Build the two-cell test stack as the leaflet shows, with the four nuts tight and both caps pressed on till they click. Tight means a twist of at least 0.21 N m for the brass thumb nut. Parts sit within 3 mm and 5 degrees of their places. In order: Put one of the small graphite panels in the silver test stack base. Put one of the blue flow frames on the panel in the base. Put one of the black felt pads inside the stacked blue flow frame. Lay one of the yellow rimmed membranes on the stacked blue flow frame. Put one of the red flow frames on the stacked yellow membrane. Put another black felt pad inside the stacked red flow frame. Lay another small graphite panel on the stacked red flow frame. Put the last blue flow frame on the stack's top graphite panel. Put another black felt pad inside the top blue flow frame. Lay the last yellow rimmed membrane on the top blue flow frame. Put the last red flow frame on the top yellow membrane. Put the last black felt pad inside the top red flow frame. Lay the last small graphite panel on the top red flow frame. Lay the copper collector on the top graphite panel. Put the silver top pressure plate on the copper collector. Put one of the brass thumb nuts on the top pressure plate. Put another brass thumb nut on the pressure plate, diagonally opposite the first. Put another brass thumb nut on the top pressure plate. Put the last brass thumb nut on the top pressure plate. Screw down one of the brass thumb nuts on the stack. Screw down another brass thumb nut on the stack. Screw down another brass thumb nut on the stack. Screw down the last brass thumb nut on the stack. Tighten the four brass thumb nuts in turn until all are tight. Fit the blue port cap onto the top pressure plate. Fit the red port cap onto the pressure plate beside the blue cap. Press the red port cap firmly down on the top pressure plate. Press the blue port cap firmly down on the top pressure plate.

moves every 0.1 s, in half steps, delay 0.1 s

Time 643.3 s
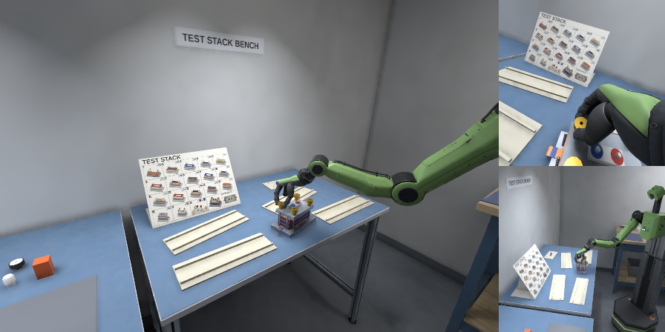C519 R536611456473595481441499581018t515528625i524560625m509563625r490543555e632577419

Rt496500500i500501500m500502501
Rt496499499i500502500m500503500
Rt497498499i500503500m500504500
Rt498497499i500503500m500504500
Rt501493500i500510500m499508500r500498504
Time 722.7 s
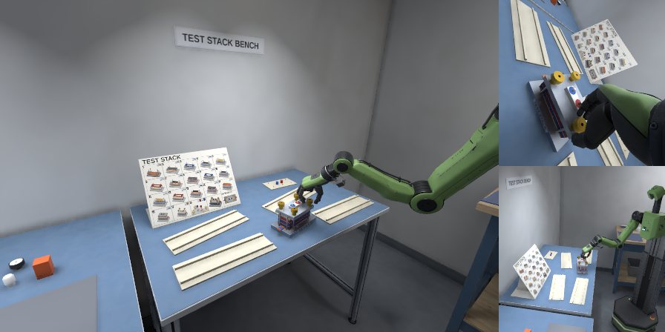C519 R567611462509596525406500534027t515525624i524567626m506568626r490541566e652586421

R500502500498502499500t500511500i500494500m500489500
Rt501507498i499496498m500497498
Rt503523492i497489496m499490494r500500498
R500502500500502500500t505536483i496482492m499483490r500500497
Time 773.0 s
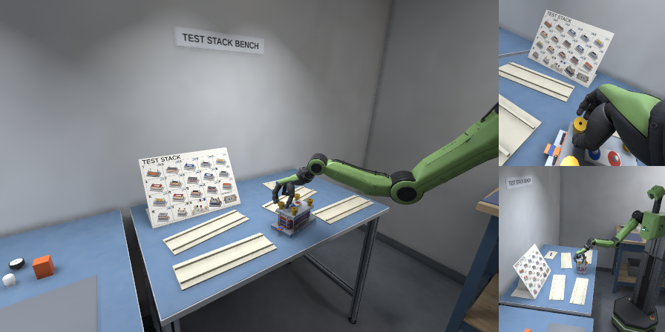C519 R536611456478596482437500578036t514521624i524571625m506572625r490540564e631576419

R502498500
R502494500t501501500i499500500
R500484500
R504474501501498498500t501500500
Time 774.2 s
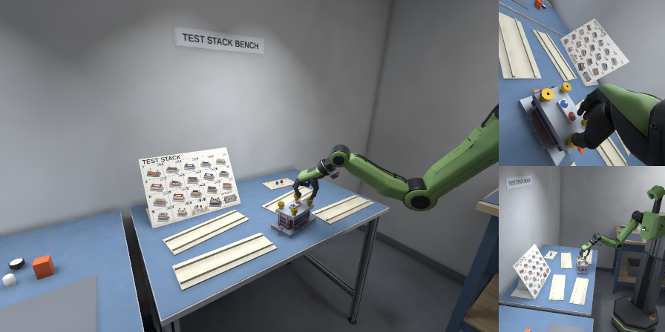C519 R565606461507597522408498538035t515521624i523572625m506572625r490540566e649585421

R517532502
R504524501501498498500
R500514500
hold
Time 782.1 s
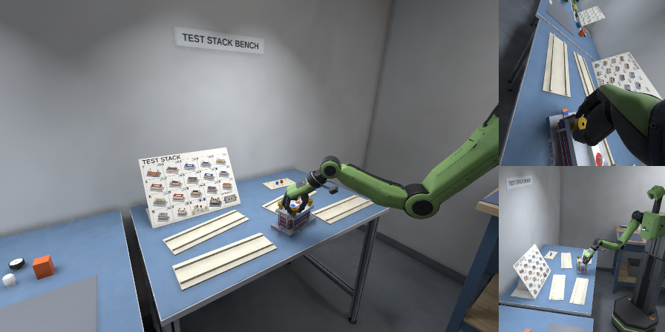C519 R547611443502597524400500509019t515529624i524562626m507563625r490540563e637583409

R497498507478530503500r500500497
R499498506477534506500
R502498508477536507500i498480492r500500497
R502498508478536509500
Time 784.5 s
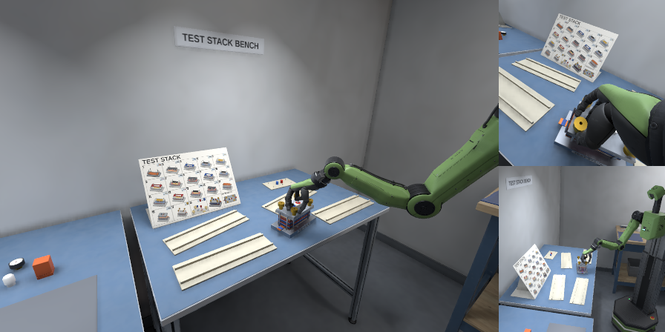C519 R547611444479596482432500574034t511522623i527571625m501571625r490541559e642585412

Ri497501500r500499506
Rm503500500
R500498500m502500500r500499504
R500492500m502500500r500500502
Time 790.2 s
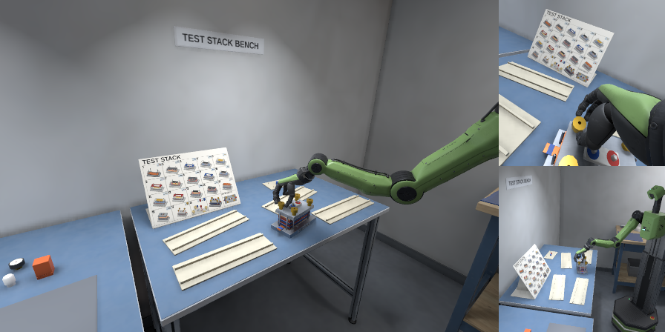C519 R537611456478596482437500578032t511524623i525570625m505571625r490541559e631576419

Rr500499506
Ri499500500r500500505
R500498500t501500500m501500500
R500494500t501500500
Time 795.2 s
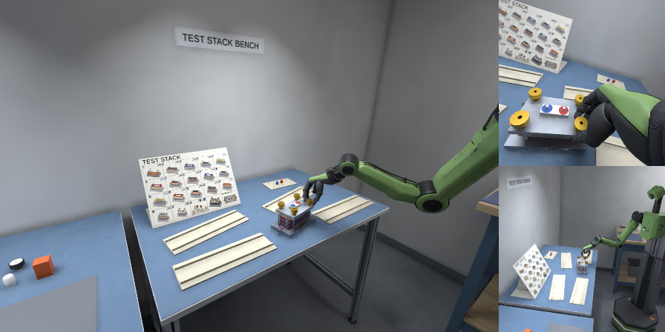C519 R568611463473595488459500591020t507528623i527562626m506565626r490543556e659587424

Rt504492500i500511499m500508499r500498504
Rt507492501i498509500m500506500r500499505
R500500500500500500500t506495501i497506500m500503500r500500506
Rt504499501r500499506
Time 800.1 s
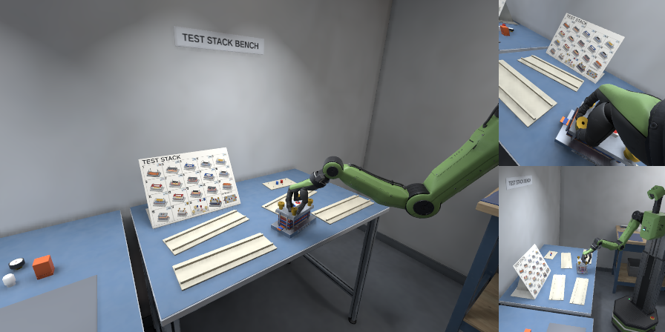C519 R547611443481596482431500572015t510531623i523560625m500562624r490543556e641585411

hold
R500498502
R497496497500500502500t508538482i496478491m495480490
hold
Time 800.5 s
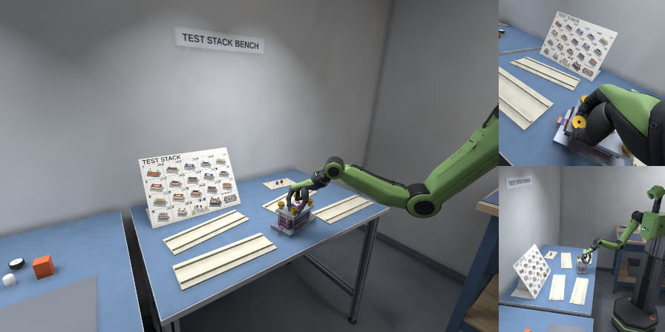C519 R548612445480596481433501574017t516529624i524563626m508561625r490544555e642585412

R497498497t506529489i497483494m498485493
Rt503510497i499494498m506499499
Rt500498500i499500499m508509503
Rt499497500i499501500m505510503
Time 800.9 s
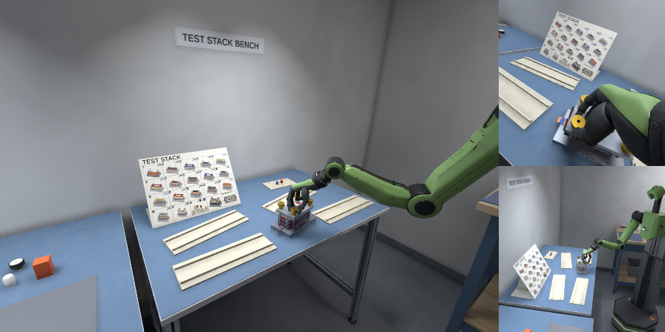C519 R549612445480596481433500574016t518529624i525565626m506555622r490544555e642585412

R490496492t498496500i499502500m504510503
Rt499496500i499503500m503511503
Rt500493500i500507500m501512501r500498504
R502500500t499495500i500506499m499511500r500499505
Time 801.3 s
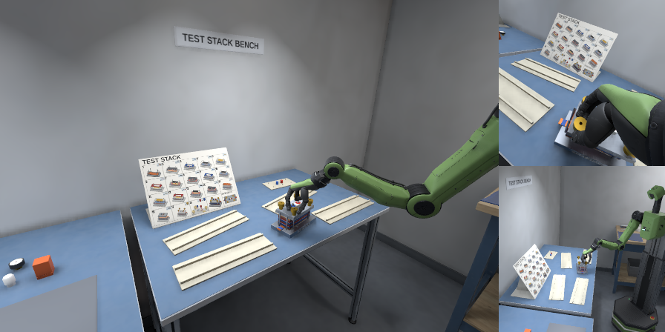C519 R547611444479596481433500574030t516524624i524569626m510568625r490543556e642585412

Rt499497500m498506500r500499505
Rt499500500m497500500r500499506
hold
R500498498r500498504
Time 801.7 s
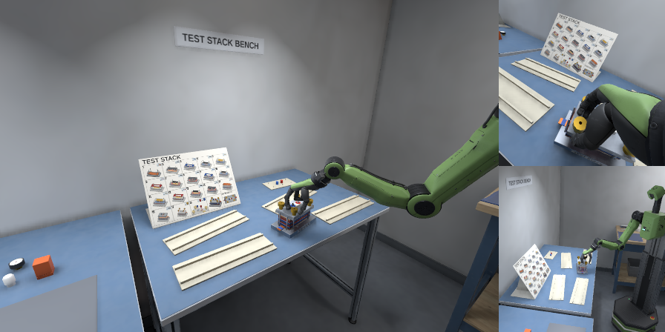C519 R548611444479596481433500574037t515521624i524573625m507573625r490541564e642585412

R500492498i500499500r500499502
R500480500m500499500
R497468503503496497500r500500501
R484468510517478492500
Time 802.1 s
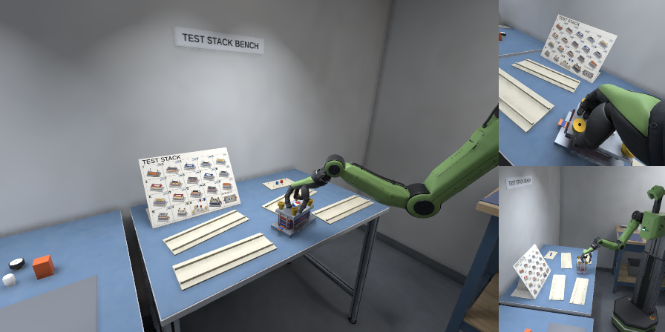C519 R548607444480596482432500573036t515521624i524572625m507572625r490540566e641584412

R472478519531458484500
R466490522539448481500
R465496525541444480500
R467498524541444480500
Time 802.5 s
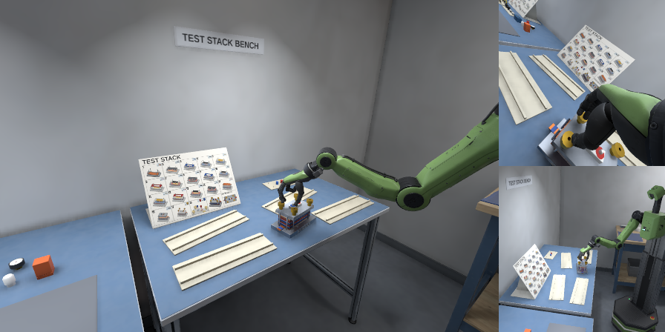C519 R541605450496600504410495544036t515521624i524572625m507572625r490540566e632578415

R471502523539446481500
R477516518531456484500
R484530512522470491500
R491532506511484495500
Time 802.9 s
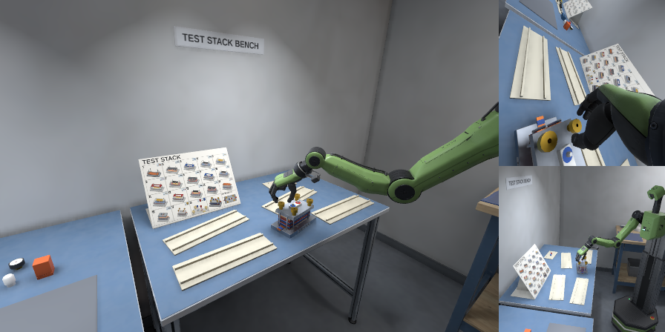C519 R536608455502596527401499511036t515521624i524572625m507572625r490540566e627574416

R498526500
R500514498
hold
hold
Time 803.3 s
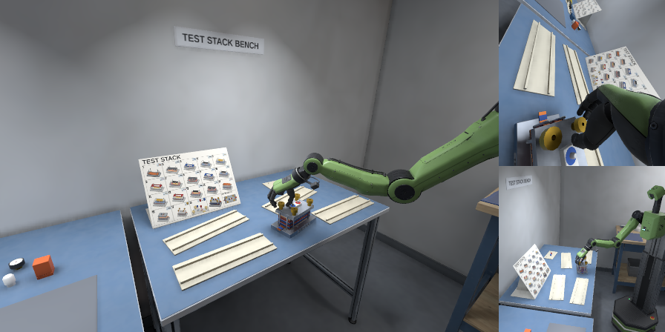C519 R536611455502596528400500509036t515521624i524572625m507572625r490540566e627574416

hold
Rt500507500i500493500m500492500
Rt500511500i500489500m500488500
Rt500511500i500489500m500488500
Rt500501500i500493500m500495500
R500500502500502500500t501506498i499498499m499496498
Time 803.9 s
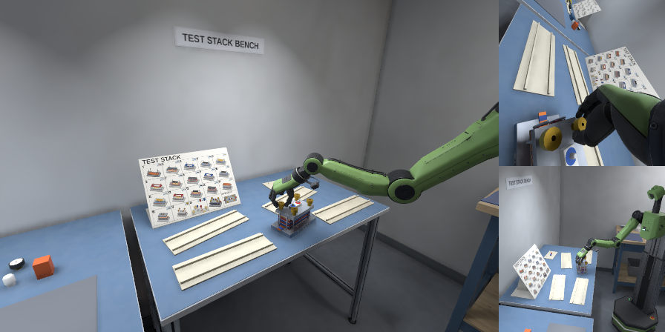C519 R536611455502596528400500509022t515527625i524563626m507564626r490540566e627574416

R500502502498502500500t502522492i498491496m499489494r500500498
R502500501494508499500t504537485i497485494m499483491r500500497
R500498502490514500500t505539482i497482493m499481490
R499498504484522504500t504535485i497483494m499482491r500500497
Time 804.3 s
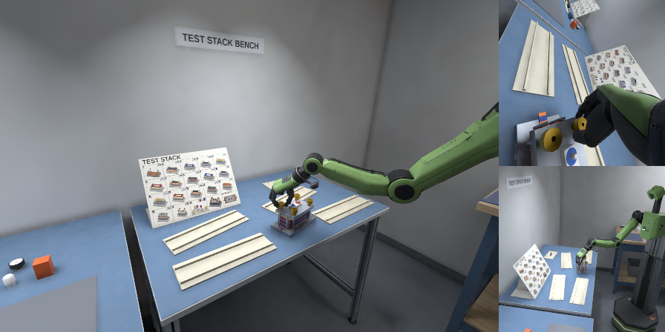C519 R536611455504597525401500514019t515529624i524562625m507563625r490540564e626573416

R499498506479530505500t502527490i498487496m499485494r500500497
R500498508477536507500i498488496
R502498508477536507500t505531488i498487495m498483493r500500497
R504498507478536509500t507535485i497486494m498482491
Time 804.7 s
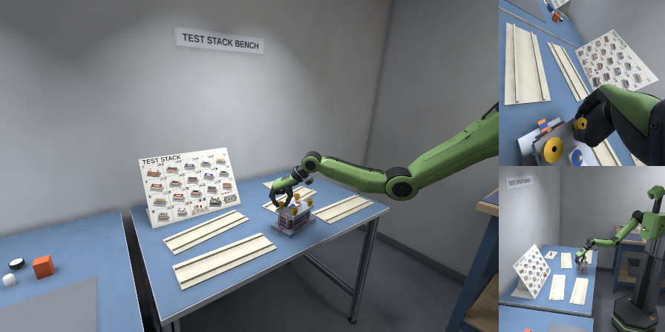C519 R536611455503600509407500535018t512529624i524560625m508563625r490540561e625572418

R504498509478538511500t509538482i497485493m498479489r500501497
R506498509478538513500
R506498509479538515500t512538483i497486494r500501498
R506500509479536517500t513537482m493478489r500501498
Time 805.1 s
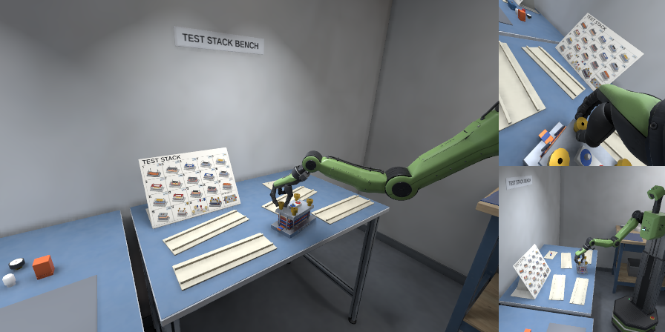C519 R536611455495600493419500559016t508530623i525559624m512564625r490541558e627573419

R508500508481534517500t515537482m493477489
R508500508485528514500t518537483r500501499
R506500509489522513500
Rt519535483i495485493r500501500
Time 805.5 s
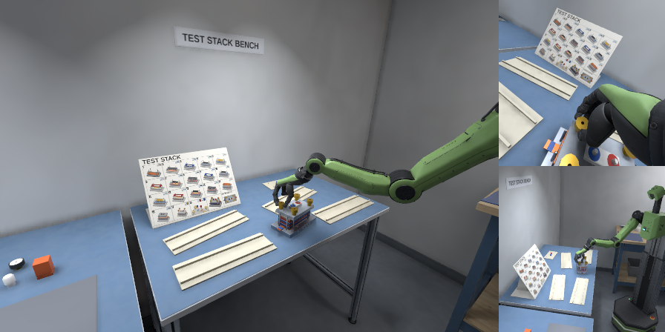C519 R536611455481597483434500575015t507532622i526559625m508565625r490542556e631576419

hold
Rt520535483i495484493m497475488
hold
Rt515527490i496487495m498481492
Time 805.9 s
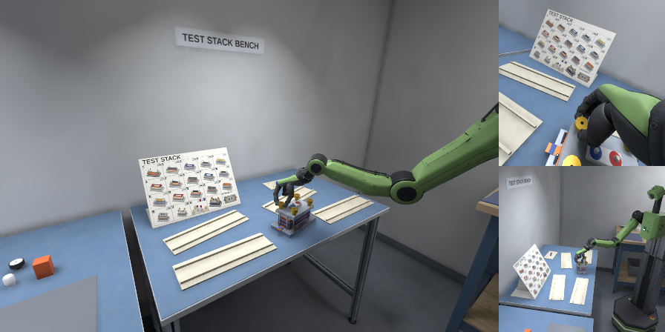C519 R536611455479596483436500577015t507532622i526559625m505564625r490543556e631576419

Rt506510498i498496499m503494498
Rt499499500i499501500m504502500
Rt500498500i500502500m502503500
Rt500497500i500503500m501504500
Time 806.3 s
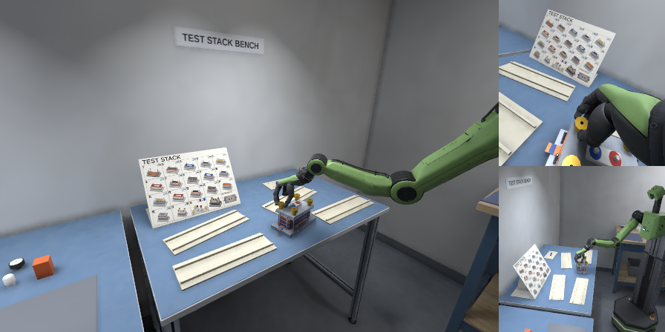C519 R536611456478596483437500577019t506530623i526562626m507565625r490543556e631576419

Rt500497499i500503499m501505500
Rt504492501i499510500m500507500r500498504
R500500498t506493501i498509500m499504500r500499505
Rt507496502r500499505
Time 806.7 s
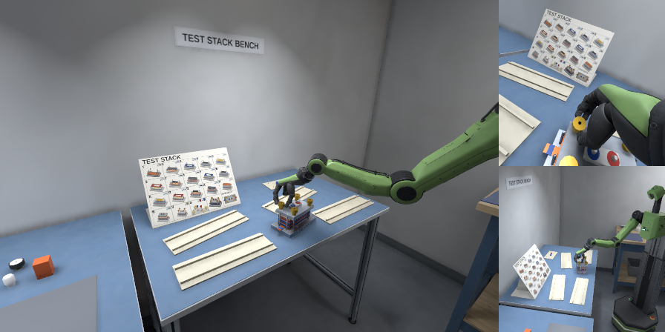C519 R537611456478596483437500578031t509524623i526568625m508571625r490542558e631576419

R500500498r500499506
Ri499500500
R500496498t501500500r500499504
R500492500t501500500
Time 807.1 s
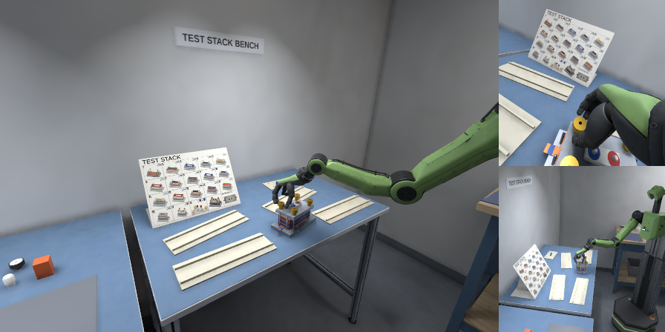C519 R537611456478596482437500578036t514522624i524572625m507572625r490541564e631576419

R500482500
R507474503501498498500
R530472505514484490500
R558474509528470481500
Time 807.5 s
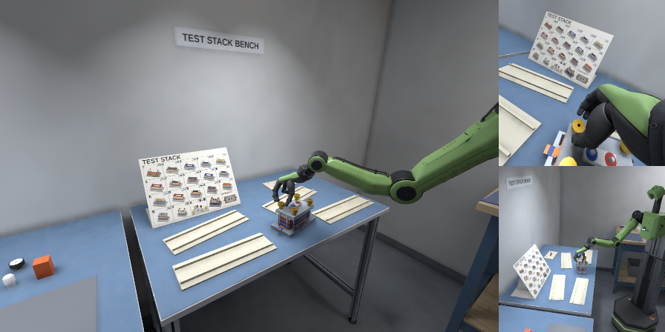C519 R538607457480597484436499576036t515521624i524572625m507572625r490540566e632577420

R577484511535462475500
R583494511537458473500
R582502509537456473500
R580504510535458473500
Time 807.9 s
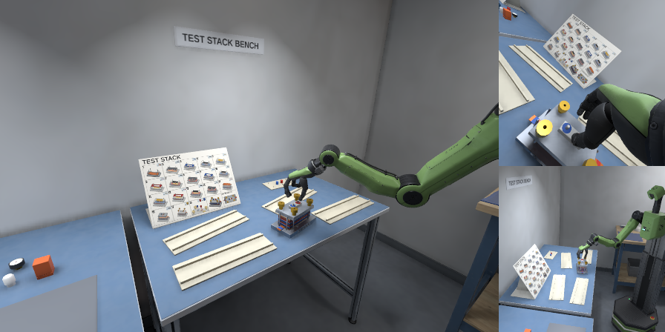C519 R555604460499600507416495554036t515521624i524572625m507572625r490540566e643583421

R563518508526468478500
R540532505515480486500
R517532502
R504524501501498498500
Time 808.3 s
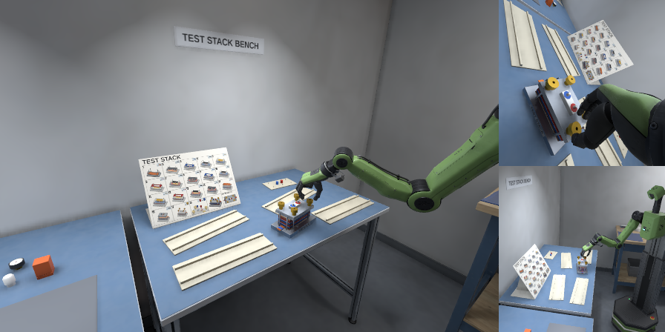C519 R567609462509596525406499535036t515521624i524572625m507572625r490540566e652586421

R500514500
hold
hold
hold
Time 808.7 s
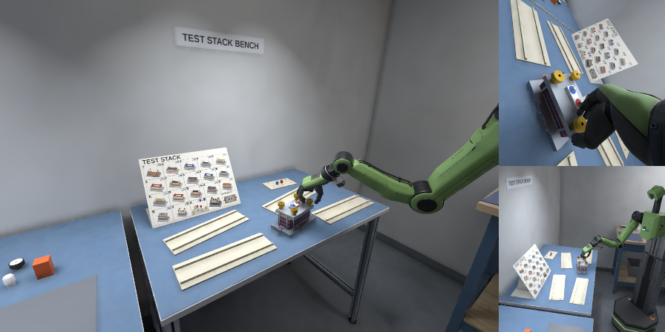C519 R567611462509596525406500534036t515521624i523572625m507572625r490540566e652586421

R498500499t500509500i500492500m500491500
R498502499498502500500t500512500i500489500m500488500
Rt500512500i500489500m500487500
Rt501503499i500500499m500499499
Rt503518494i499495498m499494496r500500498
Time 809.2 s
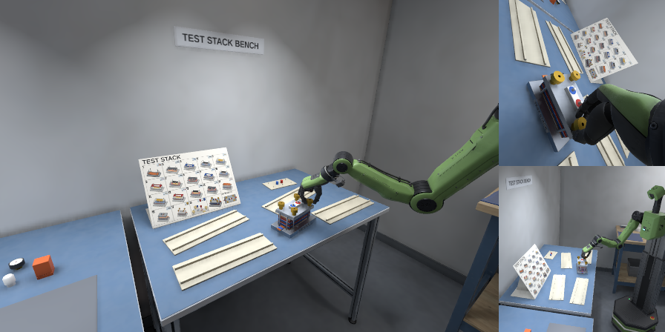C519 R567611462509597524406500535022t514527625i524564626m507564627r490540566e652586421

R500502500498502500500t504532486i498488495m499487492r500500497
R499500502497508503500t505538482i497483494m499483491
R499498502493514504500r500500497
R497496505487524507500t506537482i497481493m499481491r500500497
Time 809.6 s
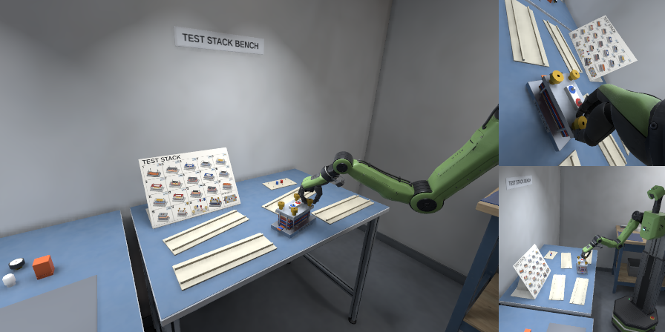C519 R568612462509597520408500540018t513530624i523564625m507564625r490540563e652586421

R497496507482532510500
R499496506480538513500t509538482r500500497
R502496508480538513500
R502496508481538515500
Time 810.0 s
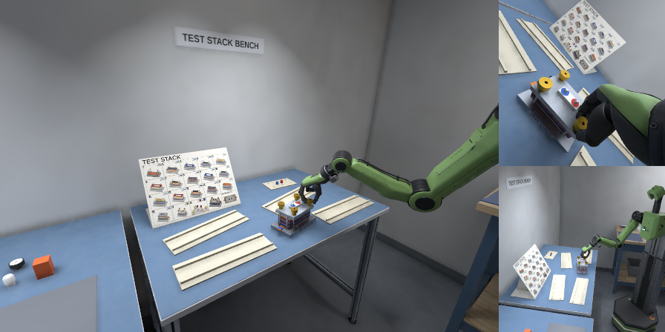C519 R567612462504600505421500562018t508530624i523561624m508564624r490540559e651585423

R504498507483538516500t514538482i497485494r500501498
R506498507484538518500t516539481
R506498509484538520500
R508500508485536522500t515538481i498486494m497479490r500501499
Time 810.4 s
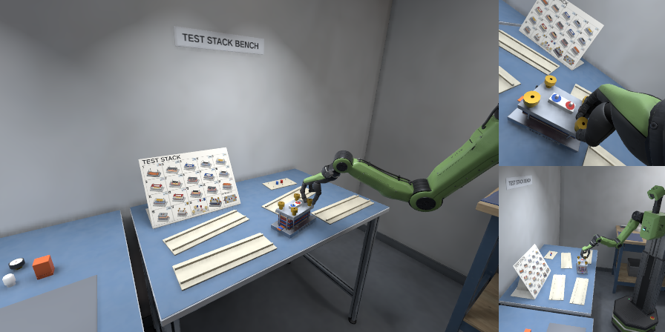C519 R567611462490599493441500581017t510530624i523560624m509565625r490541557e654586423

R510500508487534522500
R510500508488528519500
R508500506492520516500t516538481m494477489r499501499
R508500506496512509500
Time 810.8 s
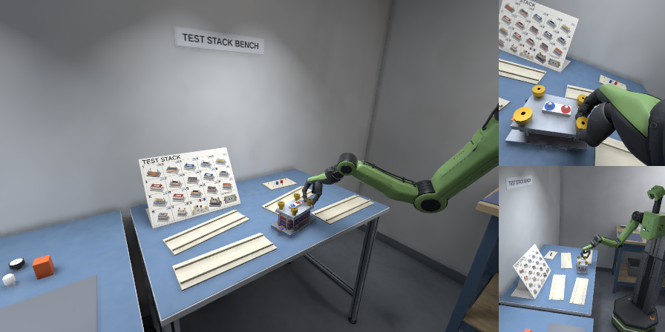C519 R567611462474596488457500590017t509531623i524560624m508566625r490542556e658587423

hold
Rt517536482i497484494m505483493
hold
Rt511528489i497487495m505488495
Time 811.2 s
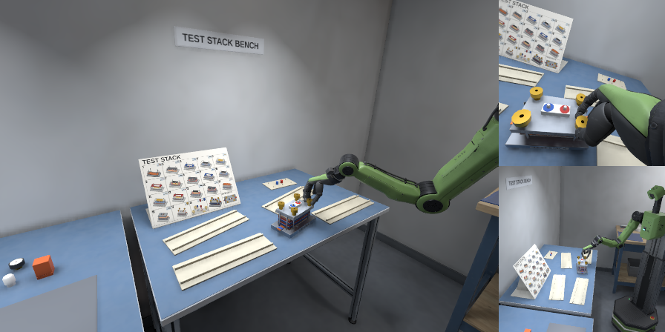C519 R568612462473595487459500591015t514532623i526562625m502563625r489543556e659588423

Rt502510497i498495498m500495498
Rt498499500i499500499m496499499
Rt498498499i499502499m496501499
R501498506t499498500i499503500m498503500
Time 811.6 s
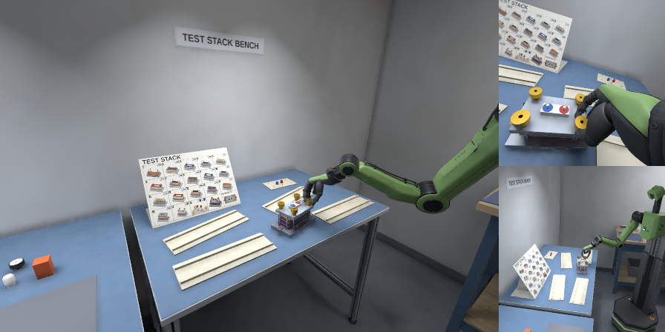C519 R568611462472595487459500591019t512529624i526563625m499562624r489543556e659587423

Rt500498499i499504500m498505500
Rt502493501i499508501m502508501r500498504
Rt503492501i499507501m503505501r500499505
Rt503494501m505504501r500500506
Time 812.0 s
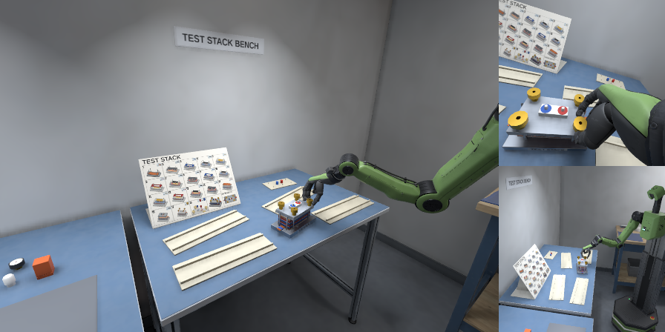C519 R568611463472595488460500591033t513522624i525570625m500570625r489541559e659587424

Rt502499500i499501500m505502500r501499506
Rm504501500
R500498500m503501500r501498504
R500492500
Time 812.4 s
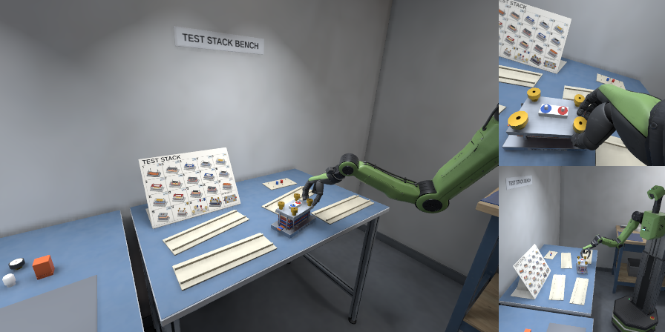C519 R568611463472595488460500591035t515521624i524571625m505572625r490540565e659587424

R500478500501500498500r500500501
R497468497503496495500
R484470485512476491500
R469478472523452484500
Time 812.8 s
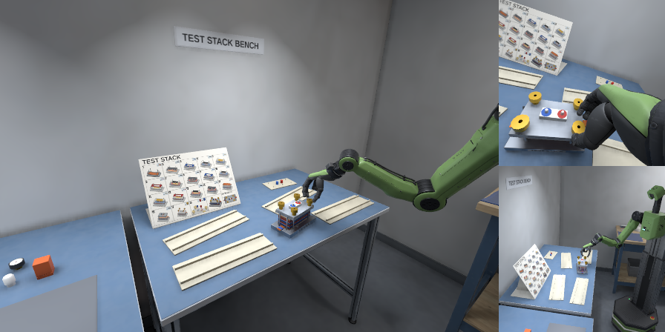C519 R567606462477597490453498588035t515521624i524571625m506572625r490540566e656586424

R461486464528440481500
R460494462530440481500
R462498462531440482500
R464500461533438484500
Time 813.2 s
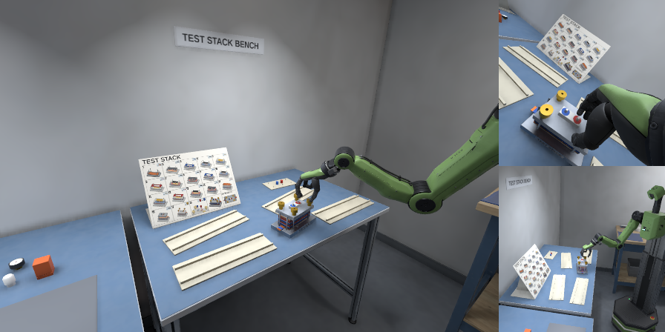C519 R559604455492600505419491557035t515521624i524571625m506572625r490540566e648586418

R464500459533438484500
R464502459533440482500
R464502459533440484500
R466508459534442486500
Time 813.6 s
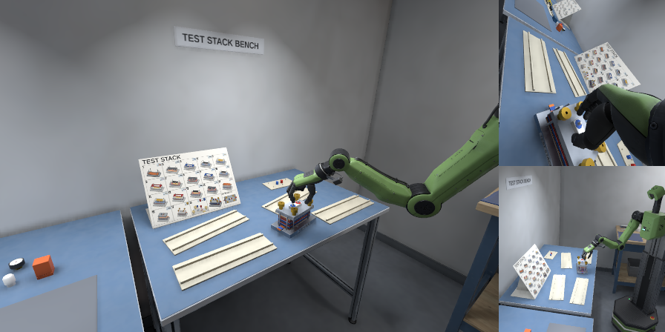C519 R552604447497596528401493513035t515521624i524571625m506572625r490540566e641585411

R474520467526454488500
R482532477519468492500
R491532488509484496500
R497526497
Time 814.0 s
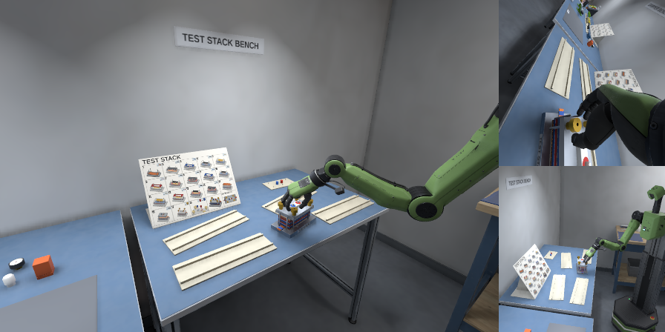C519 R547610443495591540401500487035t515521624i524571625m506572625r490540566e639585406

R500514498
hold
hold
R500500500
Rt500503500i500496500m500496500
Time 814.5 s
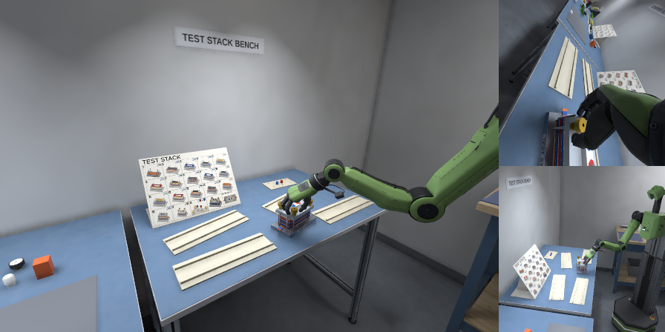C519 R547611443495591540401500487035t515521624i524571625m506572625r490540566e639585406

Rt500511500i500488500m500488500
R500498502i500488500
Rt500510500m500489500
Rt500505499i499496499m500496498
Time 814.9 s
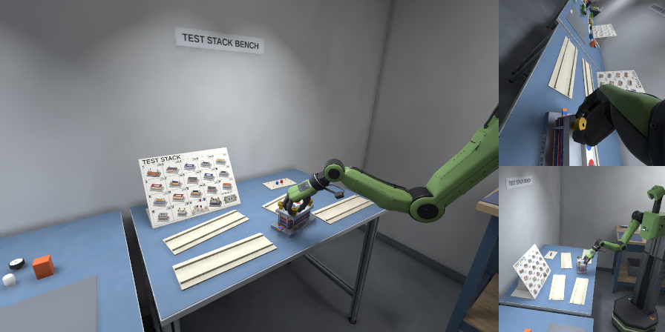C519 R547611443495591540401500487021t515527625i524563626m506564627r490540566e639585406

R500500502498502500500t502521493i498490496m500490495r500500498
Rt504535485i497483493m499483491r500500497
R500500502494506499500t505539482i497481492m499481490
R499498502487514499500t505539481i496479491m499479489r500500497
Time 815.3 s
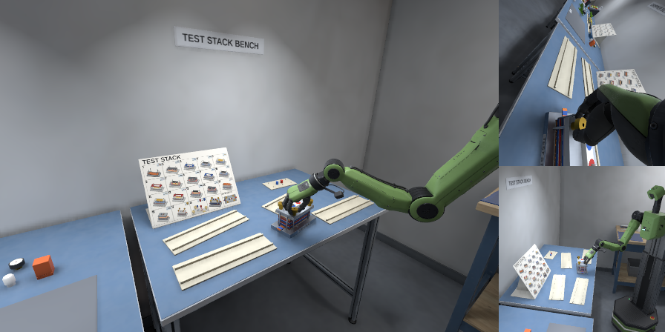C519 R547612443496592538401500490018t515530624i525561625m506564626r490540563e639585407

R497496505480524501500t505538482r500500497
R497496505474532502500i495480492
R497496507472536503500t506539481r500500497
R500496508472538503500
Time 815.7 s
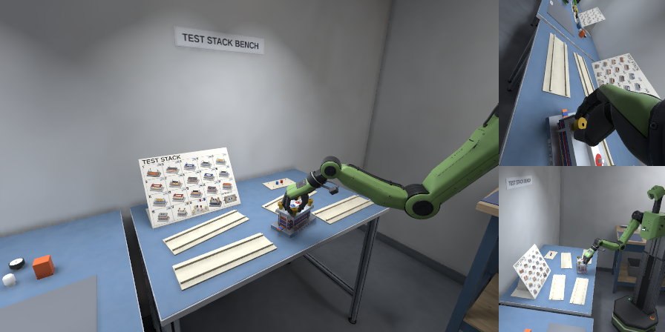C519 R547611443502598522401499512018t511528624i524559625m509563625r490540560e636583409

R502496508473540506500t510540481i496483493m496479490r500501497
R502496510475540508500
R502496510476540510500t514540481i496482493
R504496509476540512500t516540480i496482492r500501499
